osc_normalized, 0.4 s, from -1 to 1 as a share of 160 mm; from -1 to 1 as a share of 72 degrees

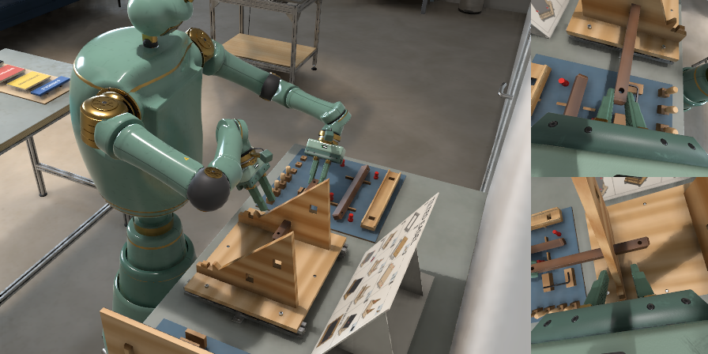R 392 -56 142, 50 -6 -87, -12 -99 0, 40. L 476 160 85, -7 -64 -77, -99 11 0, 20. Base. Camera 753 -1193 1037, -25 79 -56, 95 32 2

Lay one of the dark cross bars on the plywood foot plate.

[0.007, -0.032, 0.008, 0.000, 0.000, 0.000, 0.28, -0.008, -0.062, 0.007, 0.000, 0.000, 0.000, 1.00, 0.000, 0.000, 0.000]
